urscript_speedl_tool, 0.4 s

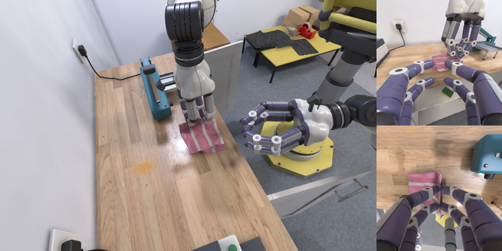R -13 549 451, 4 99 -10, -34 11 93, 0, tips 29 -11 236, 29 14 235, -29 11 235, -29 -13 235. L 165 542 369, -97 24 -2, -2 0 100, 28, tips 29 27 234, 29 -27 235, -29 -27 235, -29 27 234. Camera 1469, -7 79 60, 100 8 0

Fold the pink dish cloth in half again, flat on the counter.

speedl(in_tool([0.001, -0.085, -0.095, -0.09, 0.00, 0.00]), a=5) # right
rq_move(255) # right
set_thumb([0.000, 0.000, 0.000]) # right
set_index([0.000, 0.000, 0.000]) # right
set_middle([0.000, 0.000, 0.000]) # right
set_ring([0.000, 0.000, 0.000]) # right
speedl(in_tool([0.000, 0.000, 0.000, 0.00, 0.00, 0.00]), a=5) # left
rq_move(219) # left
set_thumb([0.000, 0.000, 0.000]) # left
set_index([0.000, 0.000, 0.000]) # left
set_middle([0.000, 0.000, 0.000]) # left
set_ring([0.000, 0.000, 0.000]) # left
